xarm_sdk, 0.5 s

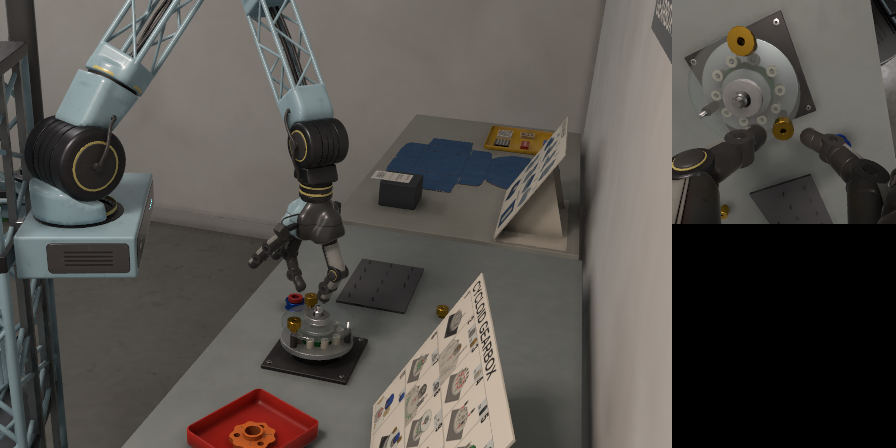R 489 -89 115, 0 1 -100, -66 75 0, 35, tips 0 -31 176, 30 125 156, 0 28 178, -30 125 156. Camera 334 -1448 792, 13 92 -37, 99 -12 5
arm.set_servo_cartesian([488.8, -89.2, 115.3, 179.7, 0.2, -138.3])
arm.set_gripper_position(196)
arm.move_thumb(0.0, -30.9, 176.1)
arm.move_index(30.3, 125.3, 156.3)
arm.move_middle(0.0, 27.6, 178.2)
arm.move_ring(-30.3, 125.0, 156.4)

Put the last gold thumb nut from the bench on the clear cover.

arm.set_servo_cartesian([550.8, -81.4, 131.7, 179.9, 0.2, -106.0])
arm.set_gripper_position(187)
arm.move_thumb(0.0, -29.8, 176.2)
arm.move_index(30.3, 125.5, 156.1)
arm.move_middle(0.0, 27.1, 178.0)
arm.move_ring(-30.3, 125.3, 156.1)
